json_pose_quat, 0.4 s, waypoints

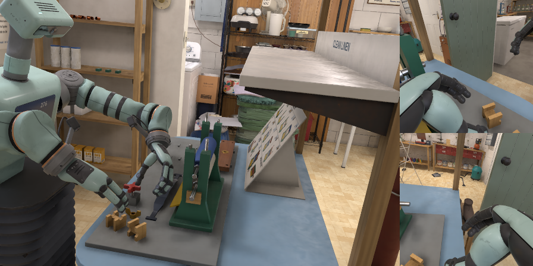R 498 -295 154, 26 50 -82, 89 -45 0, 48, tips 13 9 105, 18 69 105, 3 70 105. L 526 -143 114, -30 -56 -77, -89 46 2, 49, tips 13 -9 104, 18 -70 105, 4 -70 105. Base. Camera 745 -881 504, -13 94 -30, 98 16 8
{"right": {"position": [0.498, -0.295, 0.154], "rotation": [0.155, -0.815, -0.499, -0.252], "gripper": 0.048, "thumb": [0.013, 0.009, 0.105], "index": [0.018, 0.069, 0.105], "middle": [0.003, 0.070, 0.105]}, "left": {"position": [0.526, -0.143, 0.114], "rotation": [0.291, 0.490, -0.804, 0.168], "gripper": 0.049, "thumb": [0.013, -0.009, 0.104], "index": [0.018, -0.070, 0.105], "middle": [0.004, -0.070, 0.105]}, "base": [0.000, 0.000, 0.000]}

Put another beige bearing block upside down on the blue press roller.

{"right": {"position": [0.498, -0.295, 0.153], "rotation": [0.156, -0.814, -0.499, -0.252], "index": [0.018, 0.070, 0.105]}, "left": {"position": [0.535, -0.187, 0.083], "rotation": [0.320, 0.463, -0.805, 0.187], "gripper": 0.047, "thumb": [0.013, -0.010, 0.104]}}
